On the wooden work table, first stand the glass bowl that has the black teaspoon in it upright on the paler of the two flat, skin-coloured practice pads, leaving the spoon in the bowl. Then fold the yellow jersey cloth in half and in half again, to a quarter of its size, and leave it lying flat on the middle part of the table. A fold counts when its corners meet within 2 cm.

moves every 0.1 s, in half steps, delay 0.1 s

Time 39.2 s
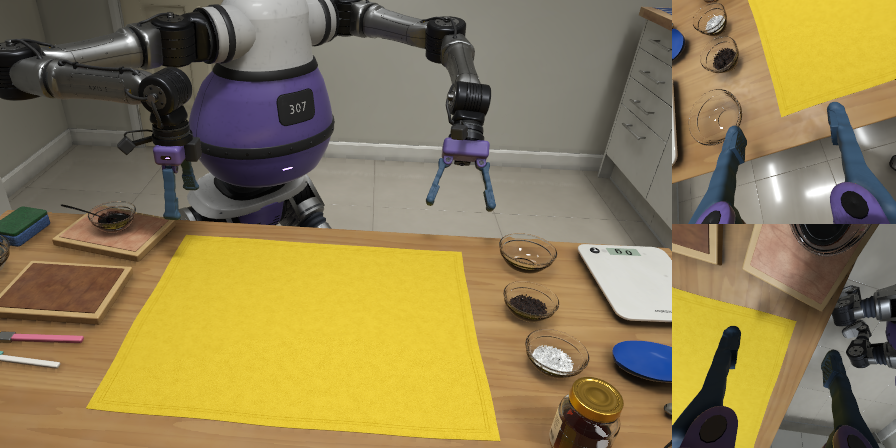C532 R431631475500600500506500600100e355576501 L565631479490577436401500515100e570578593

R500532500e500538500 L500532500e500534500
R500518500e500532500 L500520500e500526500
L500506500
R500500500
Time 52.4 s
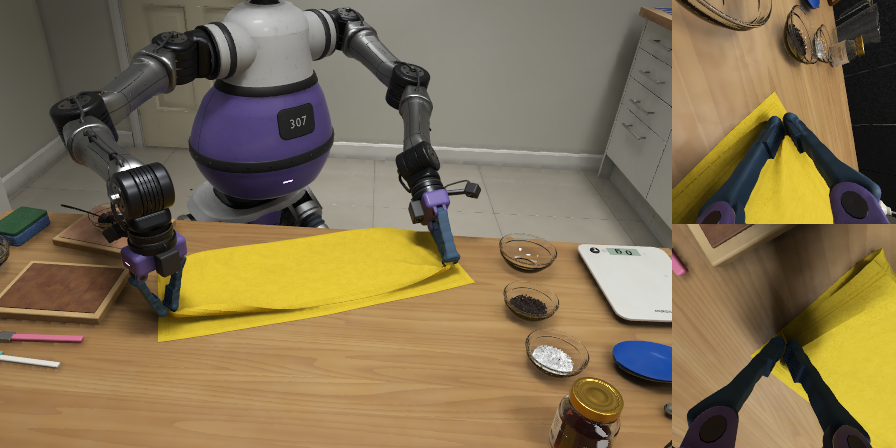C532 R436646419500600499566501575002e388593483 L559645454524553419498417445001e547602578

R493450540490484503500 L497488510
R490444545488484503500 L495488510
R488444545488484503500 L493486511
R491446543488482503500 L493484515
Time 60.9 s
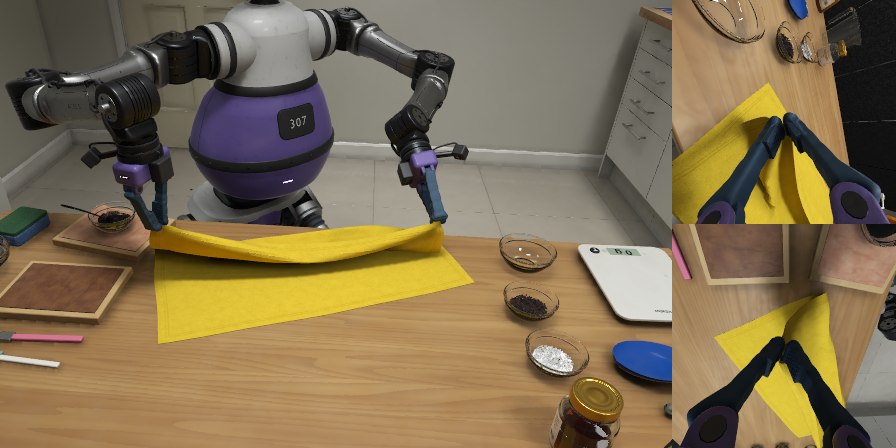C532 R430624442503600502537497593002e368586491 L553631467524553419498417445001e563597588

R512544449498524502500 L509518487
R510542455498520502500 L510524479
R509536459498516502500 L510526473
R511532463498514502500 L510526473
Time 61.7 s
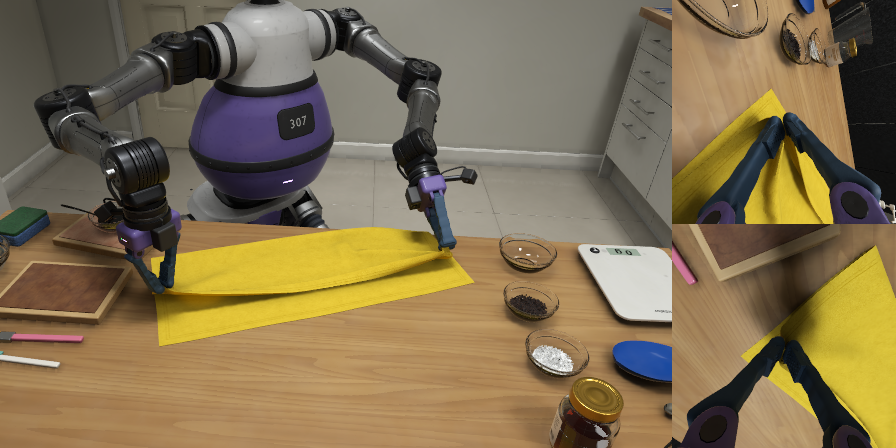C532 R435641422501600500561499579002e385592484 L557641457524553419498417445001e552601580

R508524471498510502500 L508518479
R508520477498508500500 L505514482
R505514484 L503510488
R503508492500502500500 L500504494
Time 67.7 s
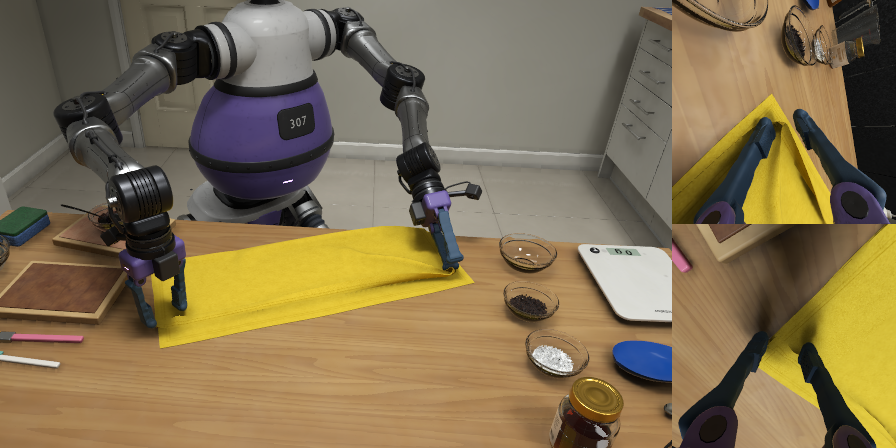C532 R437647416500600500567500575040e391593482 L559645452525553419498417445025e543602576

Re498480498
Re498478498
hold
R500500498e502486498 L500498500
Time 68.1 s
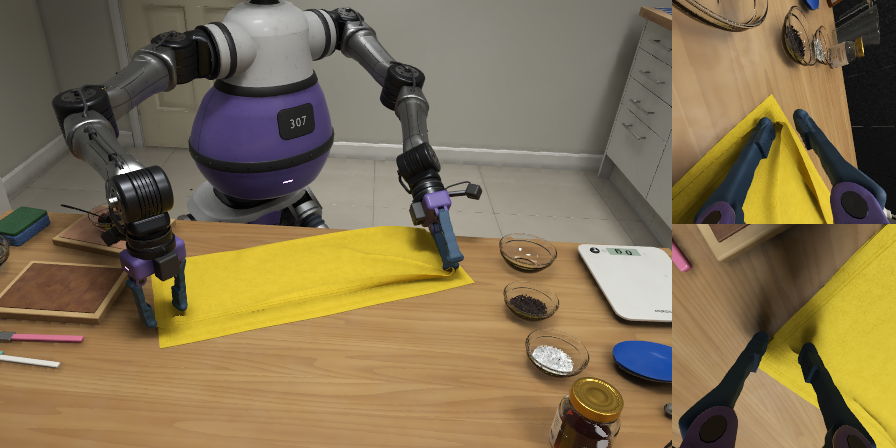C532 R437647416500600500567500575040e391589482 L559645452525553419498417445025e544602576

R500504494e508488497 L500492498
R499506488 L500484498
R498512478 L500476496
R494512471 L502468494
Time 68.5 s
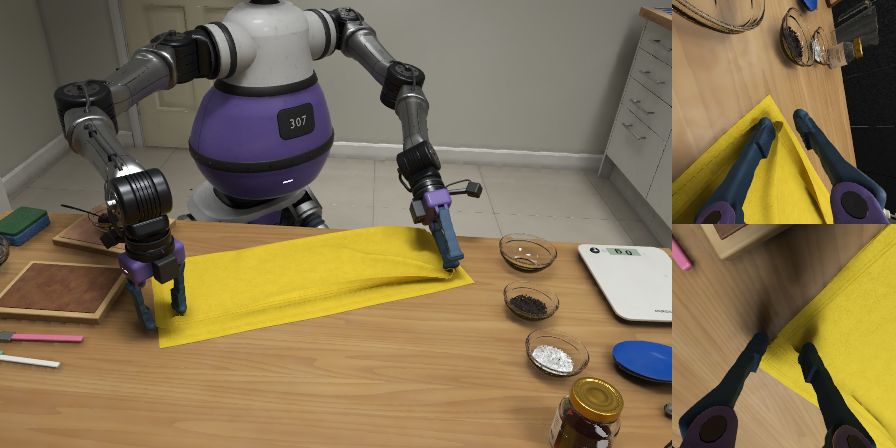C532 R437648415500600500567500575040e392588482 L559643452525553419498417445025e544601576

R491506465 L500466494
R487502461 L498464496500502500500
R485498459 L488464497502506494500
R485490461 L478466502505510488500
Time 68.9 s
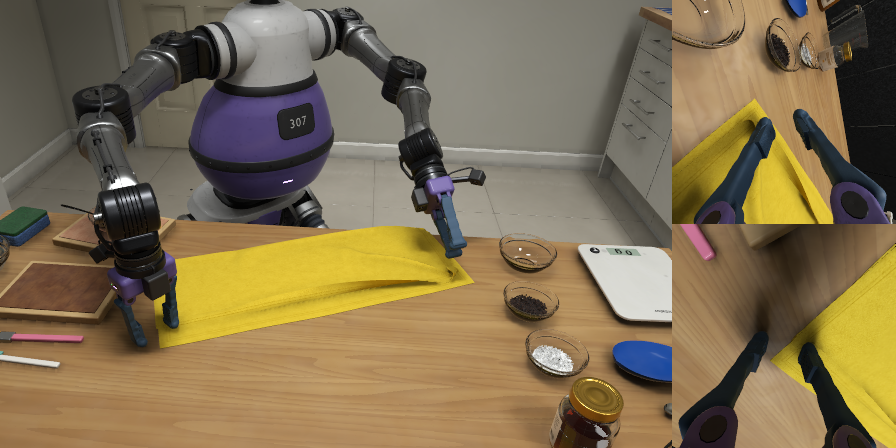C532 R434649406501600501567499575040e406589480 L559635451524553419497417445025e545597575

R492468469 L459478509507516483500
R499446484498498502500 L451492514510520479500e519482508
R516444497496480502500 L447500516510522479500
R534452505494460502500 L445502516510522477500
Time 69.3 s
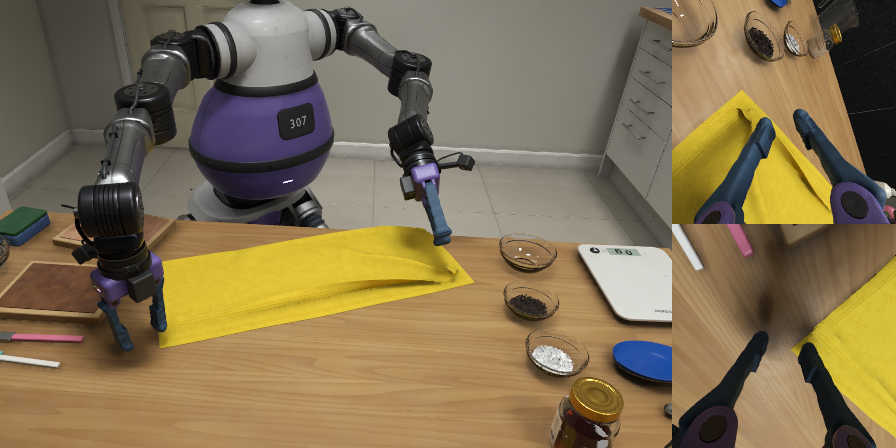C532 R433641401500600500565500576040e417584480 L550631453522555419478422441025e548593577

R551468516492446501500 L443506516510524477500
R560486523490436499500 L442504518510526477500
R564498527490430499500e464496501 L438504519510526475500e504496502
R566502527490428501500 L436506519508526475500e502482500
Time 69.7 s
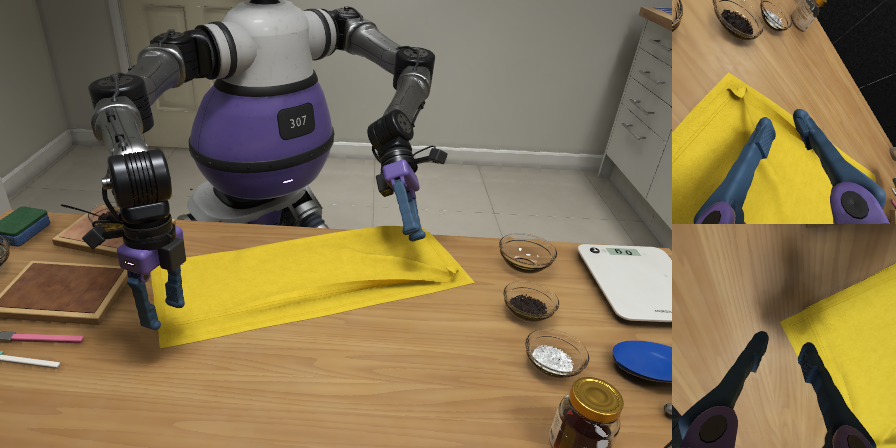C532 R443635404501600494532505595040e408583480 L539631456517557420457431442025e550591577

R566500529490426503500 L438506519508526475500
R564500527490428505500 L438504519510526475500
R566500527490430505500 L436504519508528475500
R568502527487428507500 L438504517506528474500
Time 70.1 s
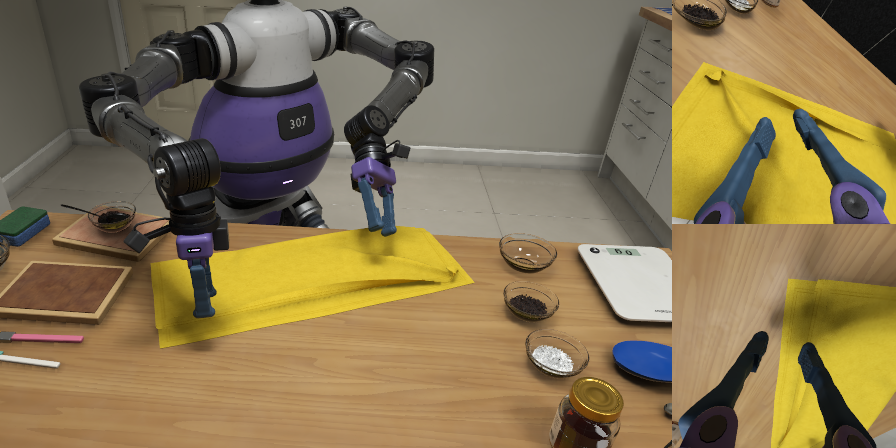C532 R457636410503599487477513596040e405583480 L524632460513559420433446449025e549588577

R566502527487428509500e512494499 L438504517506528474500e492492495
R564502527487430509500 L438504519506528474500e487482491
R564498527487430511500 L438504519506528474500
R566500529487428513500 L436504519506528476500
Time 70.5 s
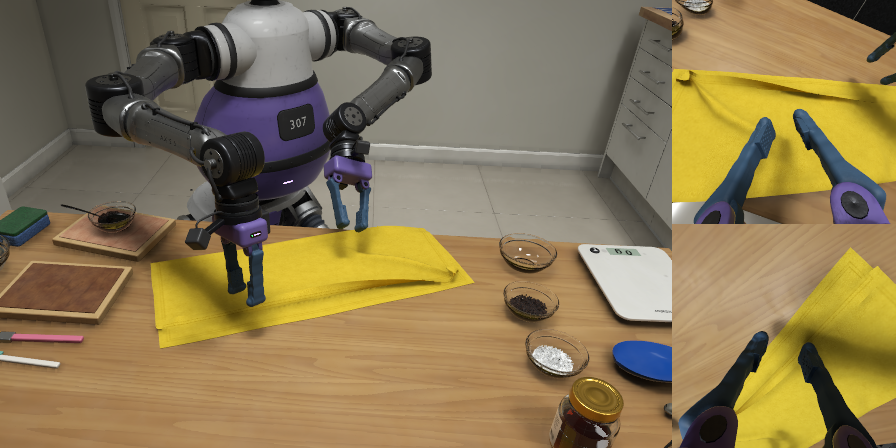C532 R472636416506598480429518568040e408582480 L511634464508561421414464464025e547585575

R566502527487430513500 L436506519506528476500
R566502527485430515500 L438504517504528476500
R564500527485430517500 L438504517504528474500e473476490
R566500527485432517500 L438504519504528474500e471474490
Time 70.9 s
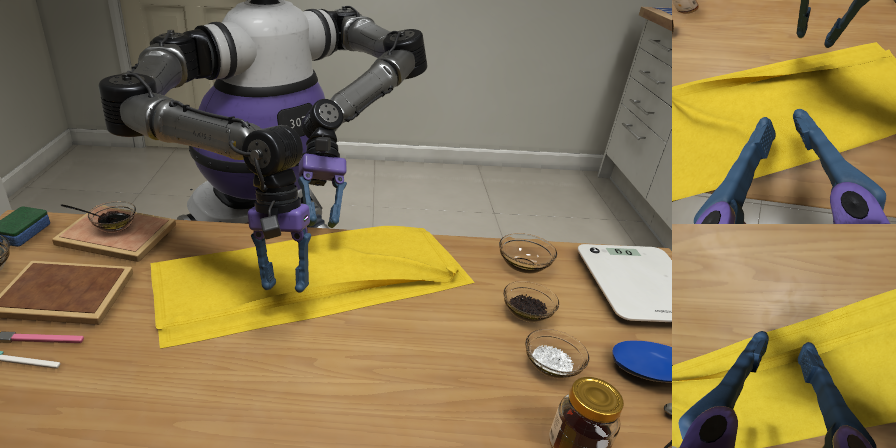C532 R487636423508596473403513519040e414582480 L497634468503563422403482483025e543581573

R556500525487440515500 L447504516502524480500
R543500517489454511500 L461502513501518486500
R525500510493474508500 L475502508503512490500
R510500505498490502500
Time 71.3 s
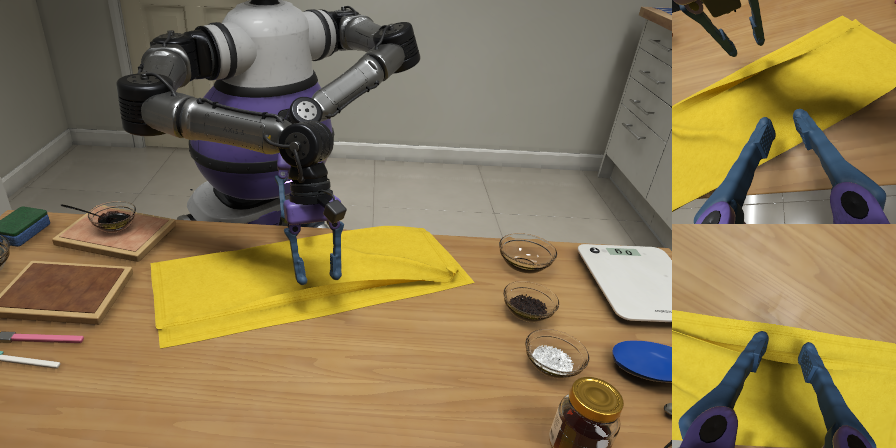C532 R499636428511594468404502473040e421582480 L485635472499564423400498500025e537577571

hold
L500500500
R500502500500500500460 L500500500500500500475
R508502507 L514500497496498500500
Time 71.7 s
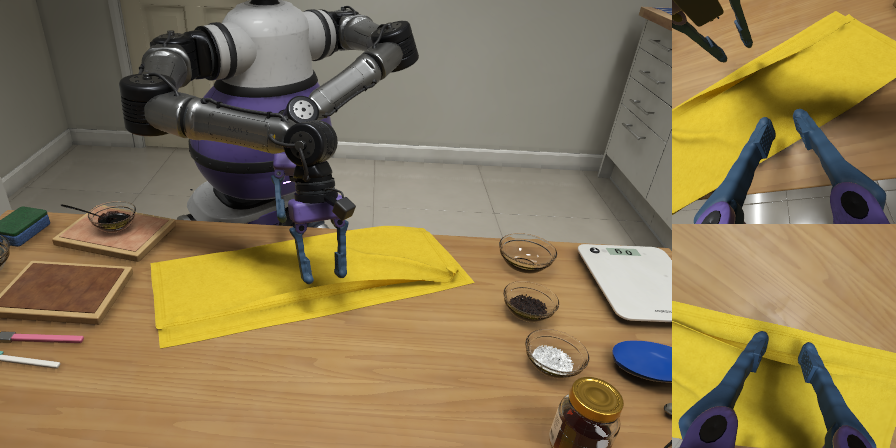C532 R500636429511594467405500469040e421582480 L484635472498565424400500503025e537576571

R517502515 L537502495494494500500
R532504527e522492504 L565504491490490499500
R545508538 L591504487486484499500
R553508544 L603506486486482499500
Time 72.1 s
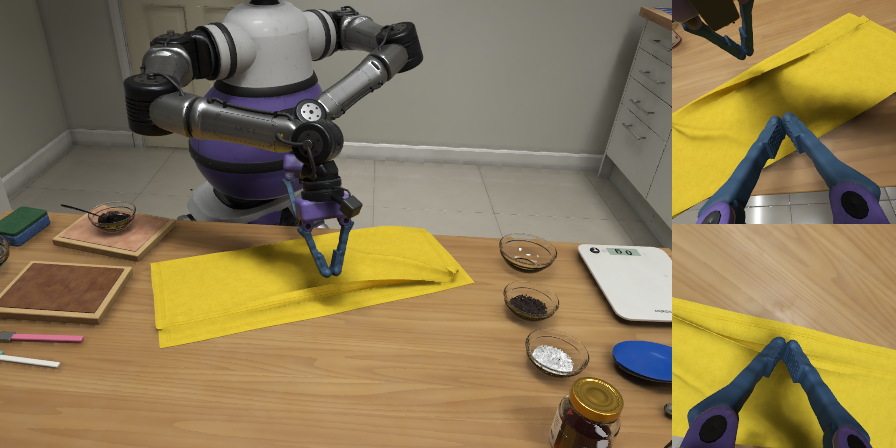C532 R504637432511594467405500469000e424582481 L492636471502561421400501498000e541578573

R555508546 L607508486484482499500e541514519
R553508544 L606506484484482499500e537518519
R549510542 L606506484484482499500e535526519
R538522533 L602510484486484497500
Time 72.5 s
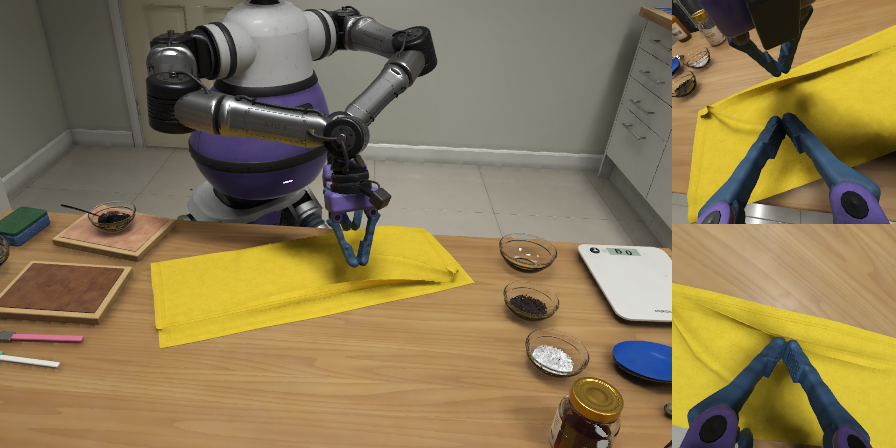C532 R516638442511594467405500469000e433582483 L515637468514551415401501484000e550581577

R523534520 L590512483488486497500
R506536502 L572516482490490499500
R495534492 L556522480
R485526483 L542524479498498498500
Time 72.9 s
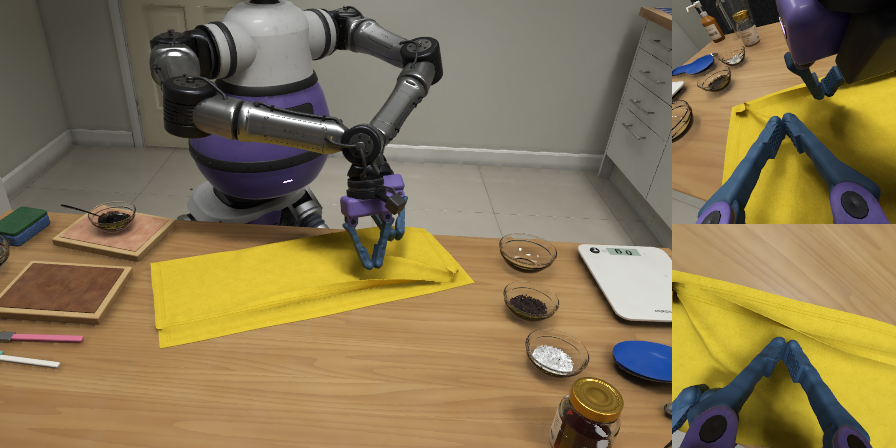C532 R521645447511594467405500469000e438585484 L535640464523543413403500474000e555588580

R476512472 L532524478
R468502467 L528522480e485516491
R464500467 L530518480e485508493
R458500471 L527512482
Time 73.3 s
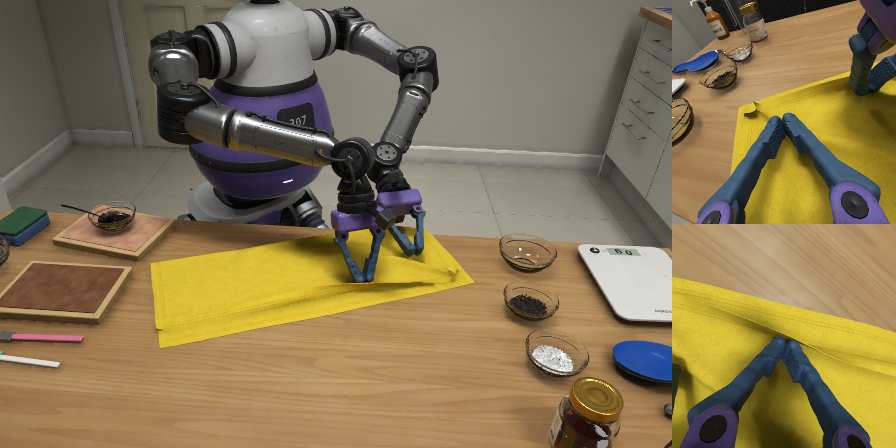C532 R517648441511594467405500469000e435587483 L543645460524542413404501473000e552593579

R450500476 L527506484
R444500477 L527502486
R441500479 L527500486
R441500479 L527500486
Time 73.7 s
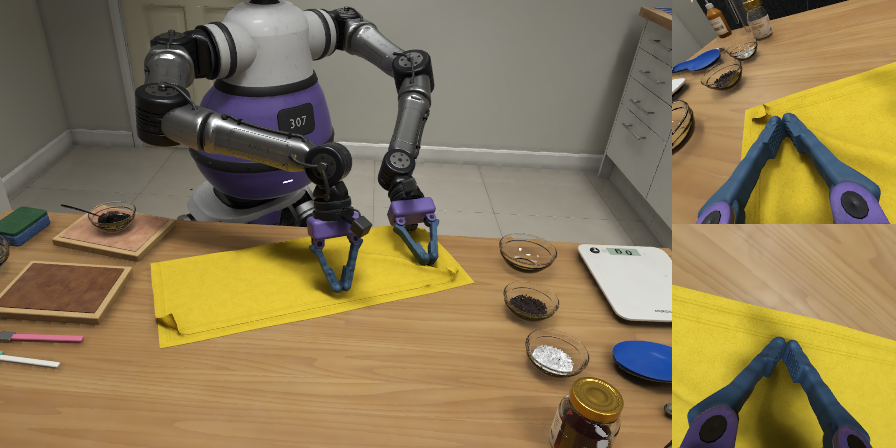C532 R506648435511594467405500469000e425587481 L550647456524542413404501473000e550595578

R441500479e452492494 L527500486
R443500479 L525500486
R443500481 L525500486
R441500481 L529502486
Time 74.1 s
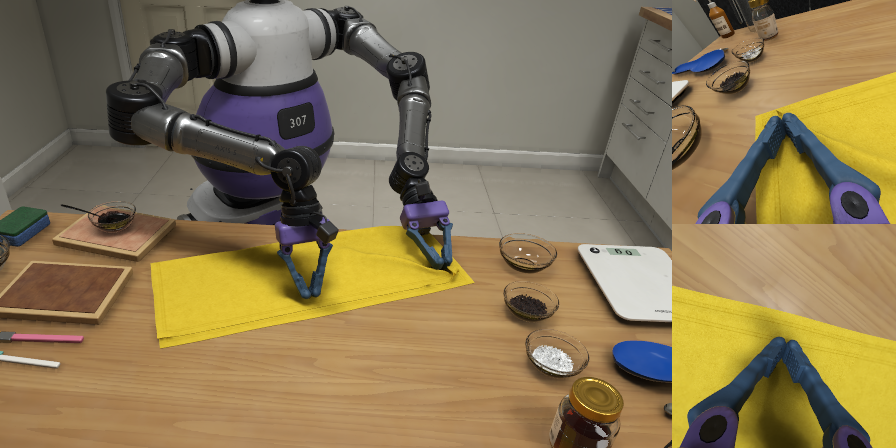C532 R491648430511594467405500469000e411586480 L556647452524542413404501473000e545596576

R441500479 L527500484
R443500479 L521490490
R443500479 L508478495
R441500479 L496470504
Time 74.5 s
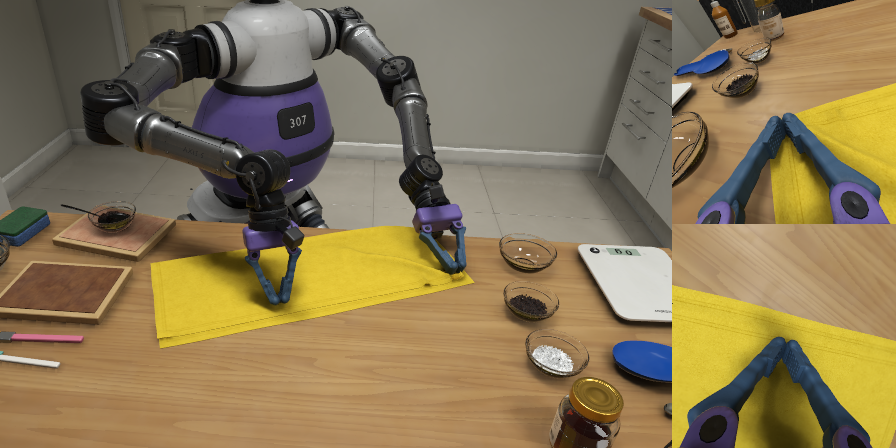C532 R480648426511594467405500469000e403586480 L561646450524542413404501473000e541598574

R441500479 L477468514
R443500479 L464468521
R443500481 L456470525
R441500481 L460476523
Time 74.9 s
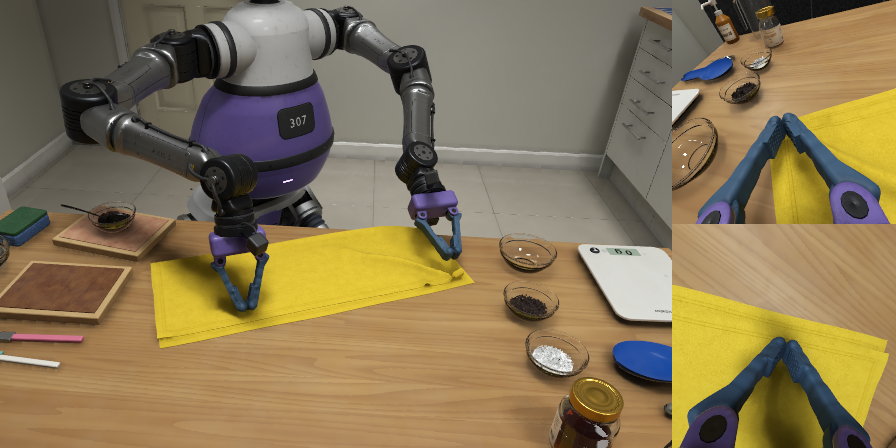C532 R467648421511594467405500469000e393586481 L557639452525542413404501473000e548591576

R443500479e465494509 L469484518
R443502479e467492509 L481490511
R443500479 L494498504
R441500479
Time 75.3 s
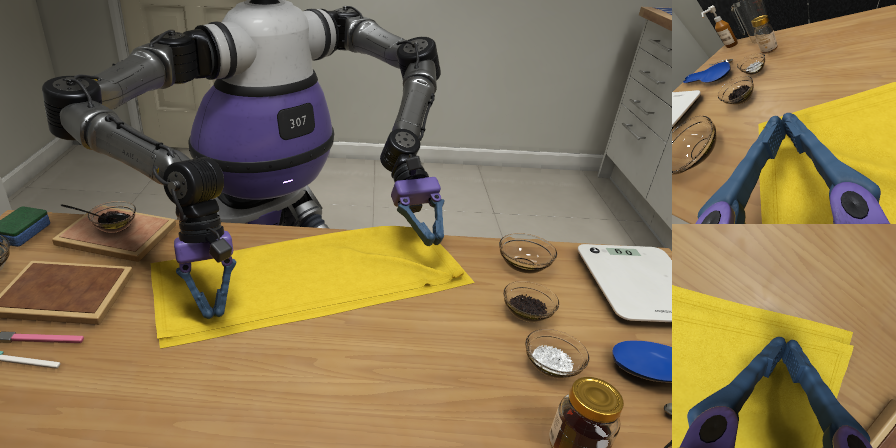C532 R454648417511594467405500469000e385586483 L550635456525542413404501473000e553587579

R441500479
R441500481
R443500481
R443500479
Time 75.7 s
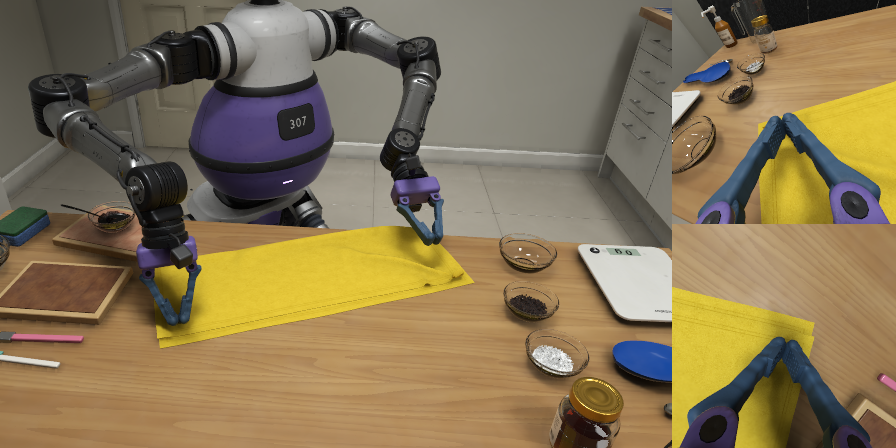C532 R440648412511594467405500469000e377586487 L550635456524542413404501473000e553587579

R443498479
R457482485
R479458490
R508450505
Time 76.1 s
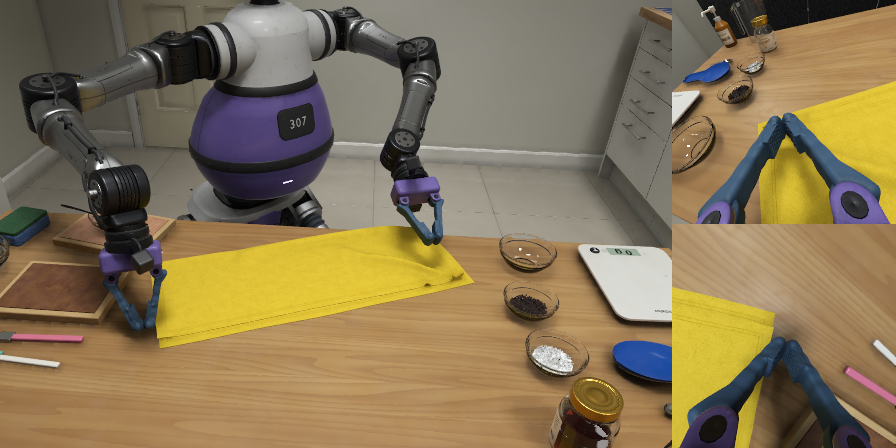C532 R430647408511594468405501468000e373586488 L550635456524542413404501473000e553587579

R534458521
R542470525
R536482521
R523490514
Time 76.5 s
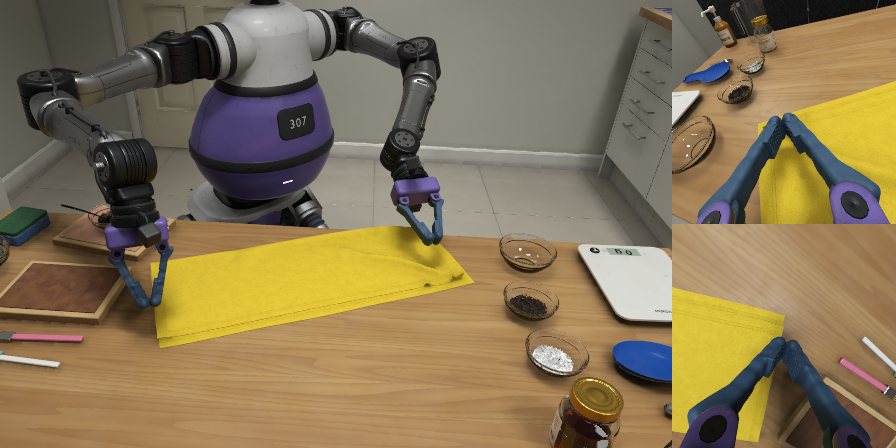C532 R435637412511594467405500469000e374584488 L550635456524542413404501473000e553587579

Re504492500
hold
hold
hold
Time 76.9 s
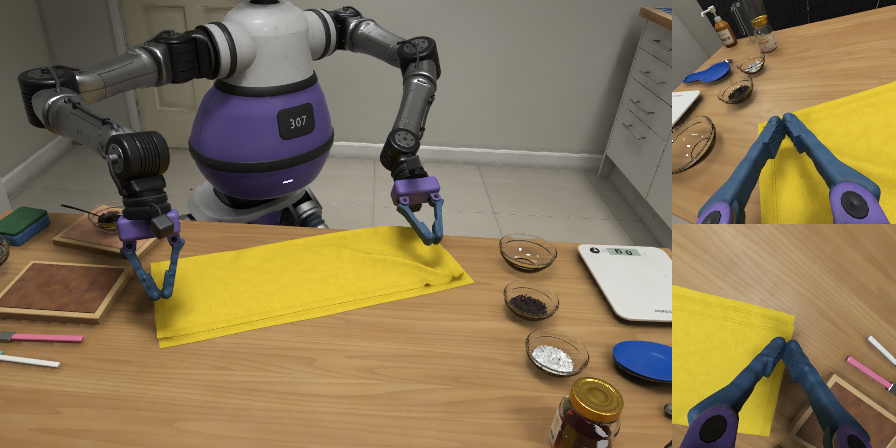C532 R438636413511594467405500469000e375583488 L550635456524542413404501473000e553587579

hold
R516506505 L500504498
R533512509 L502510494
R551520512 L505516492
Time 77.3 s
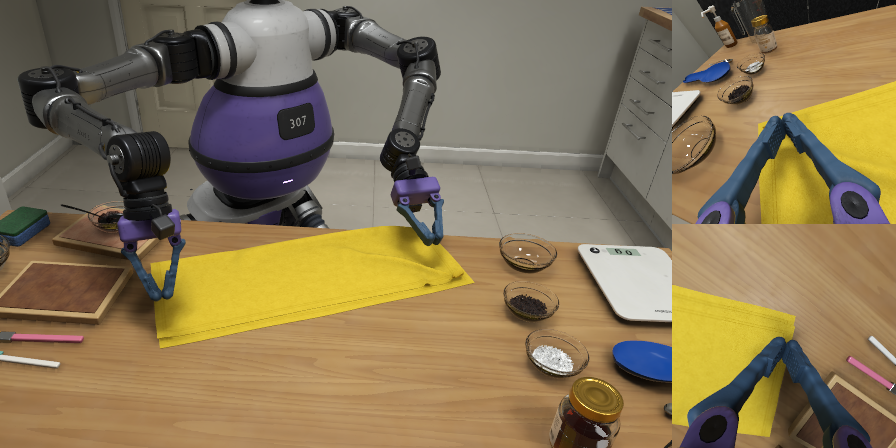C532 R440637414511594467405500469000e376583487 L550636456524542413404501473000e552588578

R565524515 L507518491
R573526518 L509518489
R569526517 L507520489
R551524514 L507524491
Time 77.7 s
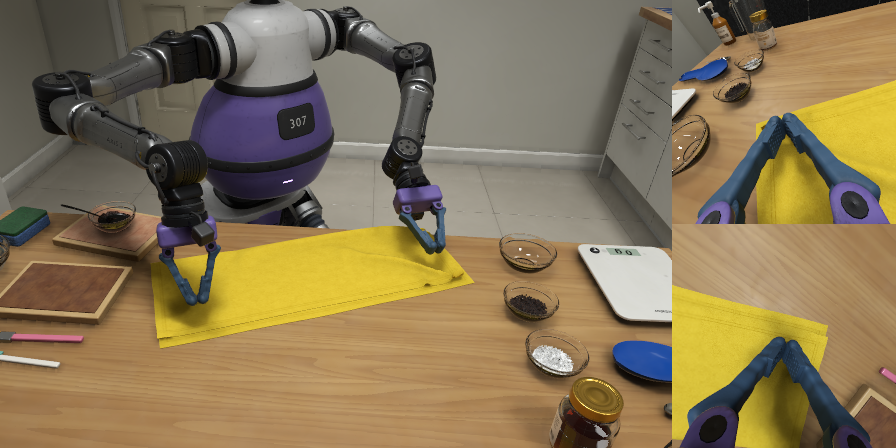C532 R454642418511594467405500469000e386585483 L551640454524542413404501473000e549592577

R533522509 L507526491
R516520505 L505526492
R506518502e504496498 L502522496
R502514500e502498500 L500516498
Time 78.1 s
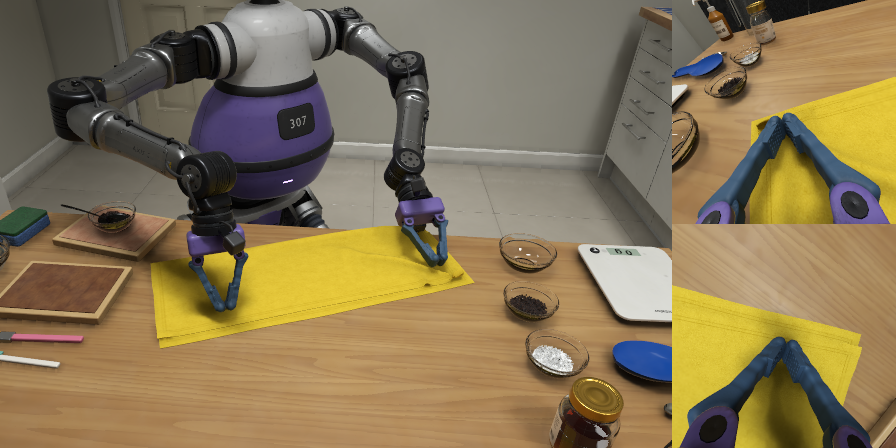C532 R461647419511594467405500469000e389586482 L553646452525542413404501473000e545597576

R500510498 L500510498
hold
hold
hold
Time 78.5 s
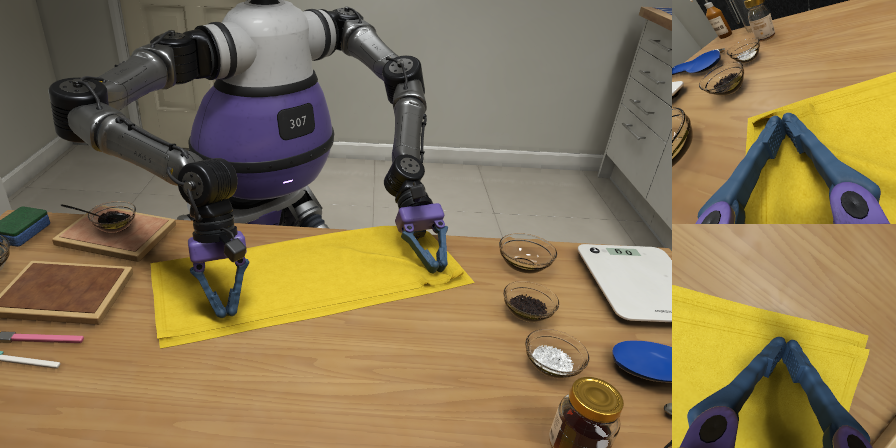C532 R461649419511594467405500469000e389586482 L552648451524542413404501473000e544598575

hold
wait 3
R500502500 L502502500
R504502496 L504502498
R509500491 L506502494
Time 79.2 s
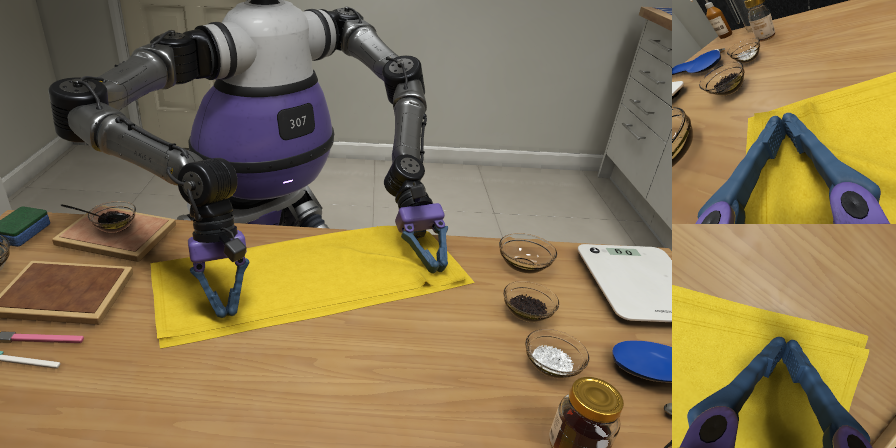C532 R461649419511594467405500469000e389586482 L553648452524542413404501473000e544598575

R511500489 L508500495
R509500489 L508500495
R509500489 L508500495
R511500489 L506500494
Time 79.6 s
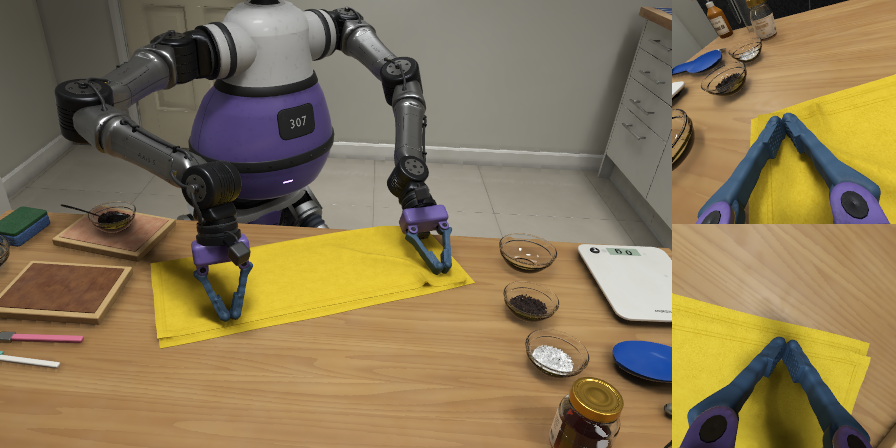C532 R463649417511594467405500469000e392587482 L555648450524542413404501473000e542599575

L506500496
hold
hold
R507498515 L492500503
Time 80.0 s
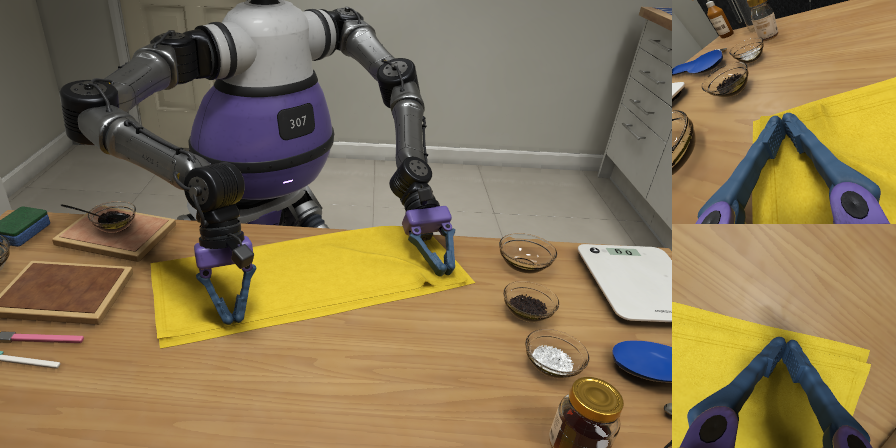C532 R464649416511594467405500469000e394587481 L556648450524542413404501473000e541599574

R514496531 L485498509
R513498533 L485496511
R510502525 L489500509
R505506514 L494506504
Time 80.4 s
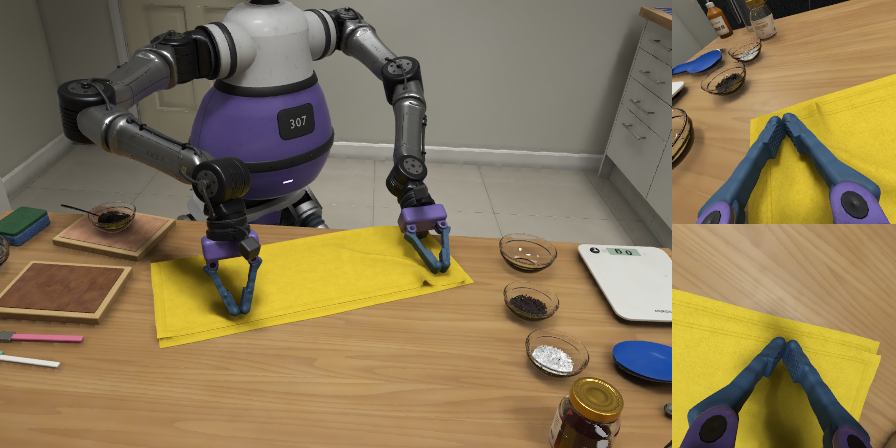C532 R466649421511594467405500469000e393587481 L553647451525542413404501473000e544598575

R502506504 L500508500
R500504500
hold
R500502500
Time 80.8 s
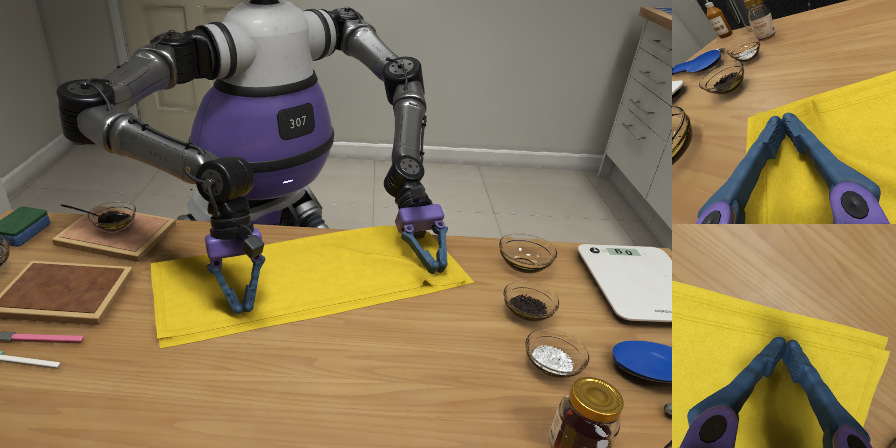C532 R467650422511594467405500469000e393587481 L553648452525542413404501473000e544598575

L500504500
hold
R500502500
R502504498
R504504496 L502504500
R504504494 L506504498
R509504491 L510504495
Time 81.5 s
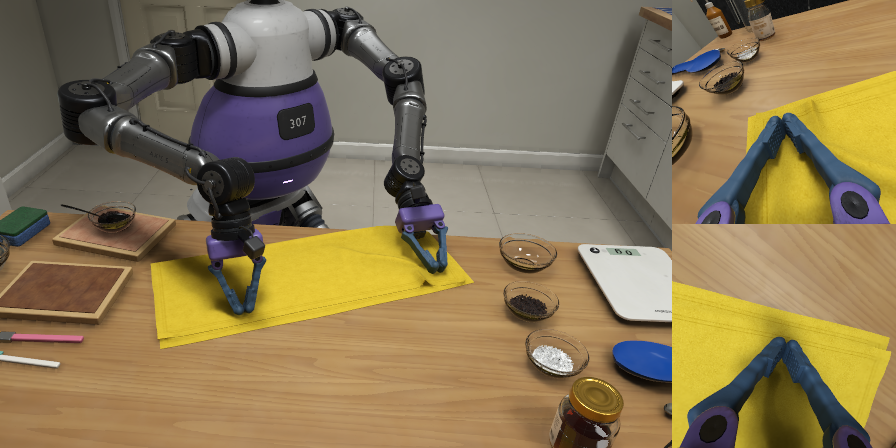C532 R467650422511594467405500469000e393587481 L553648452524542413404501473000e544598575

R511504487 L512504495
R513504485 L512504495
R513504485 L512504495
L508504497
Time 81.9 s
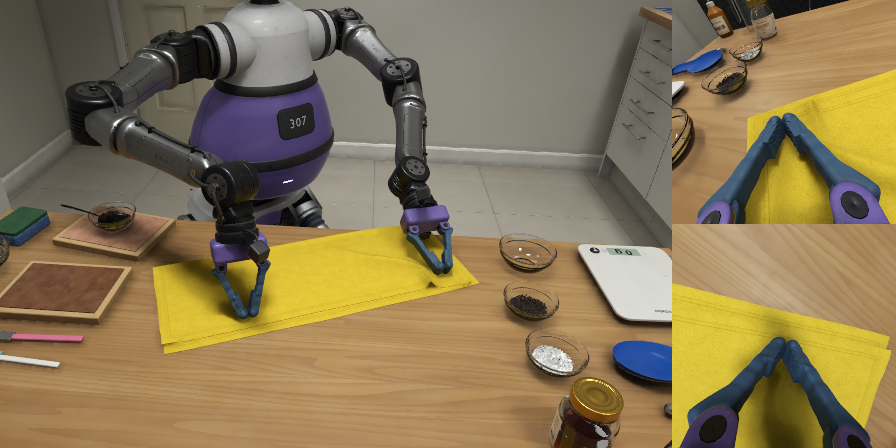C532 R470650419511594467405500469000e397587481 L555648451524542413404501473000e543599575

L504504498
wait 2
R500502498
hold
R504502496
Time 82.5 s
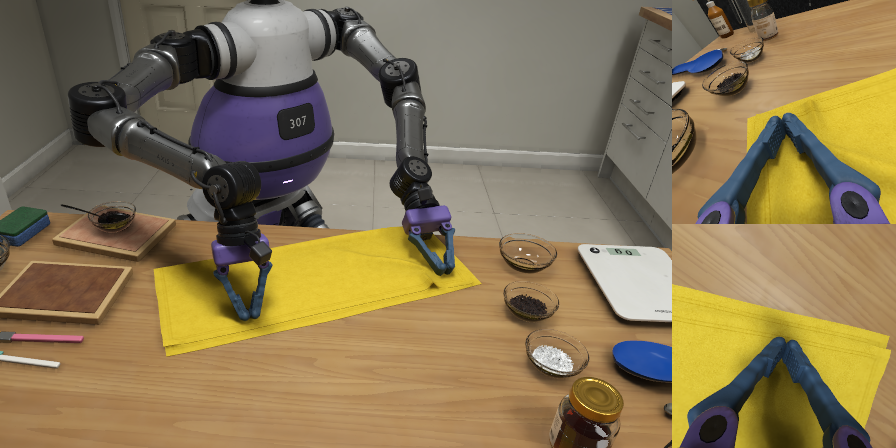C532 R470650419511594467405500469000e398588480 L556648450524542413404501473000e542599575

R506502494
R505500492
R505500492
R506500494
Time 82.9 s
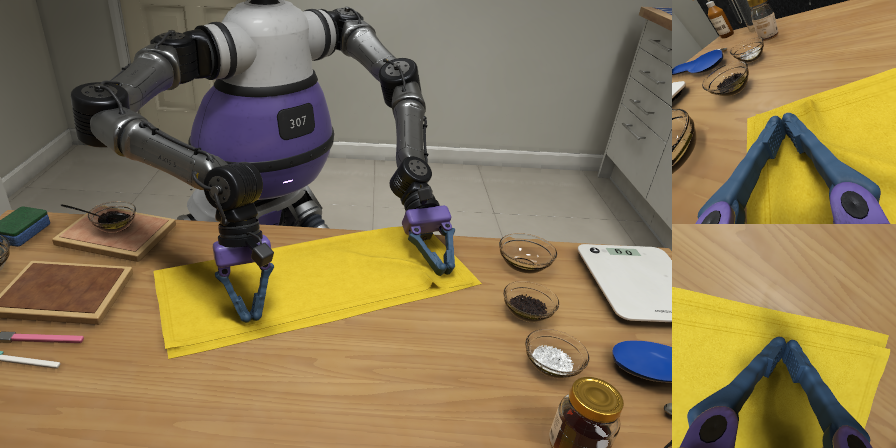C532 R471650417511594467405500469000e399588480 L556648450524542413404501473000e542599575

R506500494
R505500492
R505500492
R504500494
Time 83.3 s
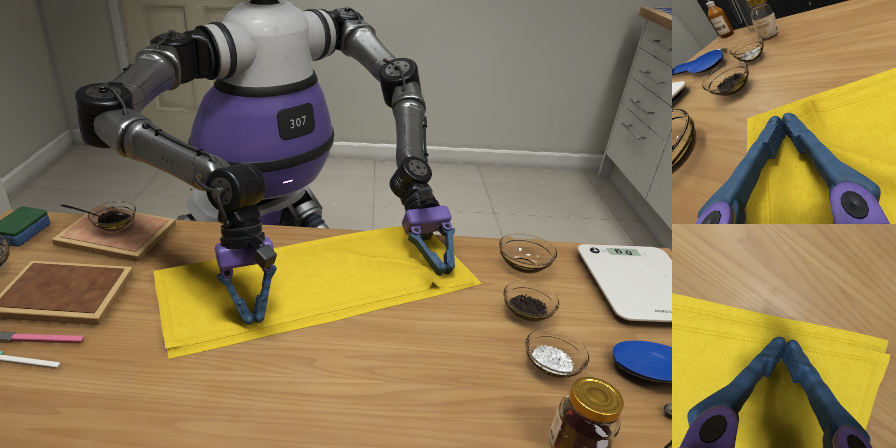C532 R472650416511594467405500469000e401588480 L556648450524542413404501473000e542599575

R504500494
hold
hold
hold
R494492498502500502500
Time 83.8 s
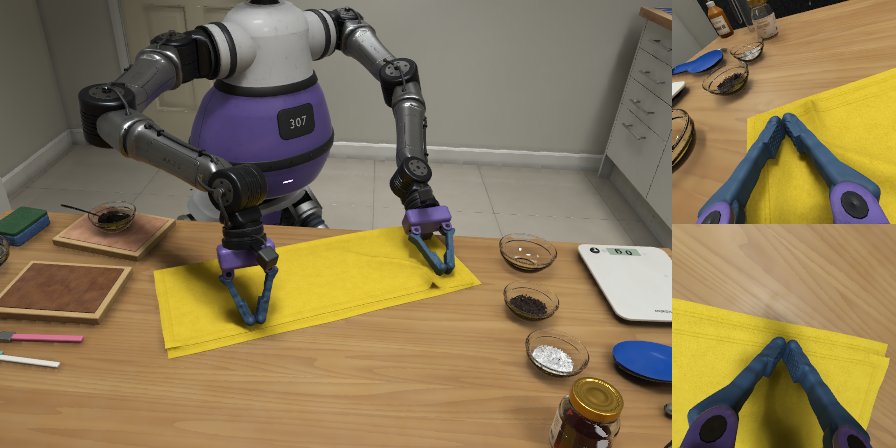C532 R473650415511594467405500469000e402588480 L556648450524542413404501473000e542599575

R483480493504500506500e500484500
R459476487505500510500e494480500
R437478479507500515500
R422488472509500517500
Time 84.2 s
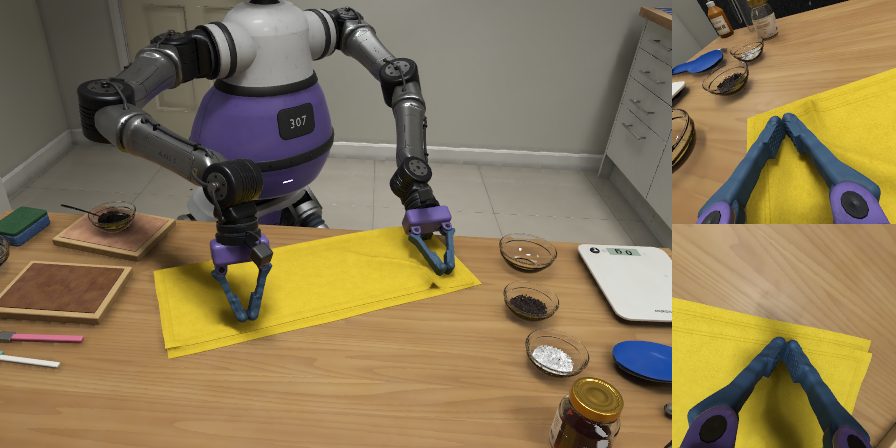C532 R466646413506595470405496468000e401585480 L556648450524542413404501473000e542599575

R412496469509500519500
R408502469508500521500
R412504469509500519500
R430510474507500515500
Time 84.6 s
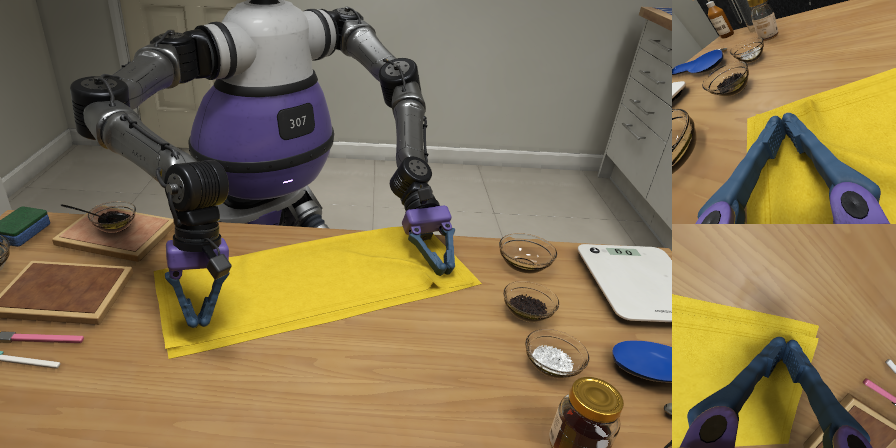C532 R450644407494597476406486468000e400584480 L556648450524542413404501473000e542599575

R447518482505500510500
R469522489
R486524495
R496518498500502502500
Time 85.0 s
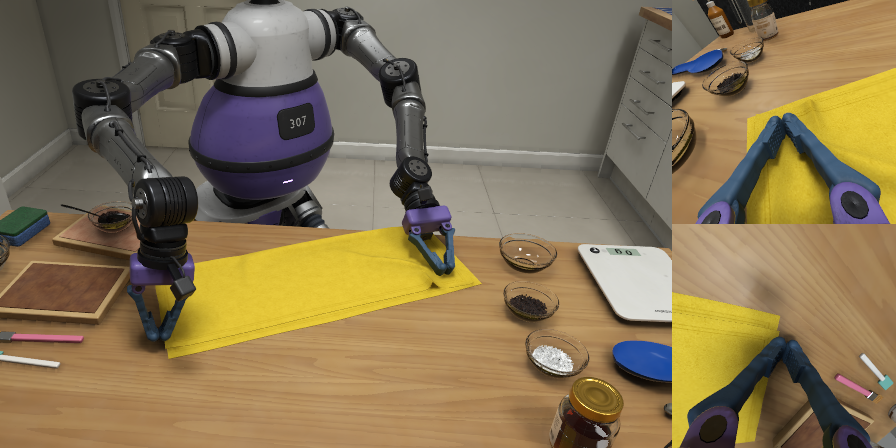C532 R437648403486597480408480467000e400586480 L556648450524542413404501473000e542599575

R500510498
R502506500
hold
hold
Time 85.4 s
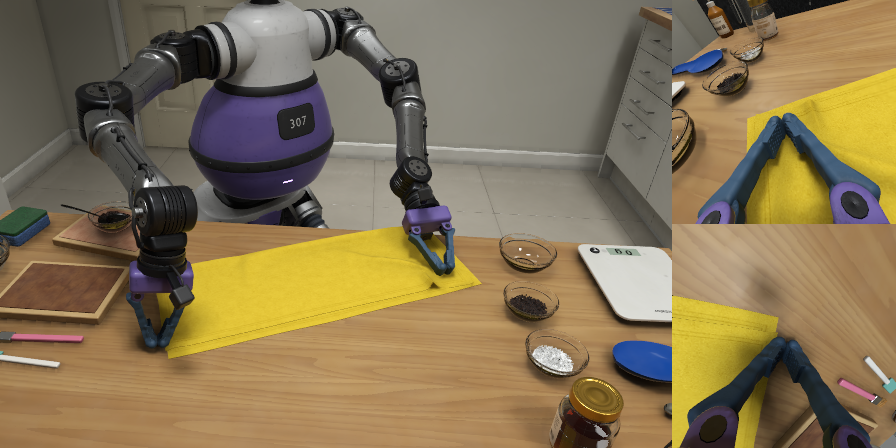C532 R437650403485597480408479468000e401587480 L556648450524542413404501473000e542599575

hold
hold
R498492498500506498513 L502502500
R498484498498518494500e496484500 L502498500
R502478502497538486500 L502492500
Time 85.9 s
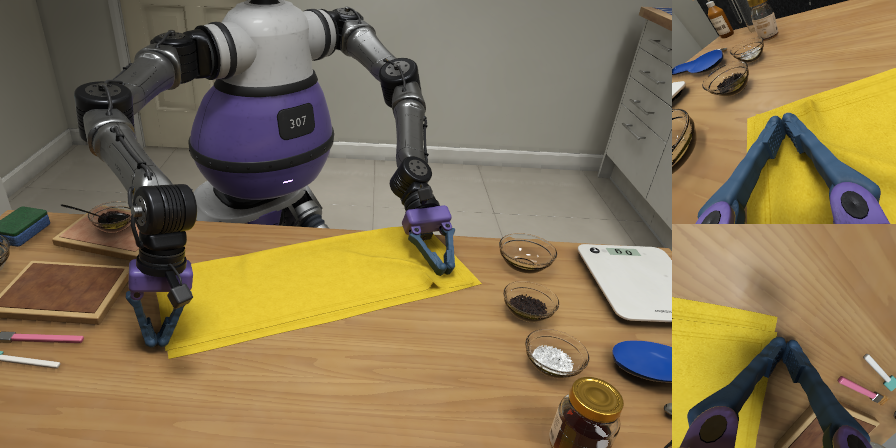C532 R437649403486597480405481474013e401586480 L556648450524542413404501473000e542599575

R508478505498556480500 L500488500
R511482507498564476500 L498486500
R513488507498566476500 L498486500e502482498
R513492507500568476500 L496484502
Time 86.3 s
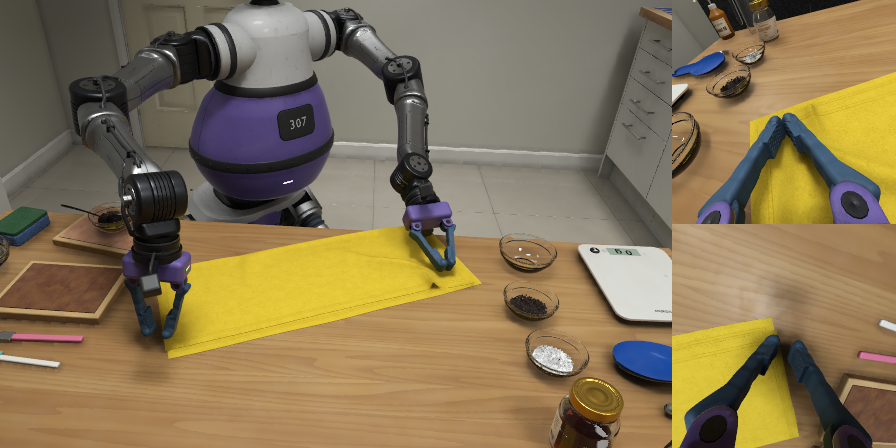C532 R439645404493598483401496513013e399585480 L556646450524542413404501473000e544598575

R513494507500568478500 L492484505
R514496503502566478500 L489490509
R514498497506566478500 L485488509
R512500495508568479500 L483488511
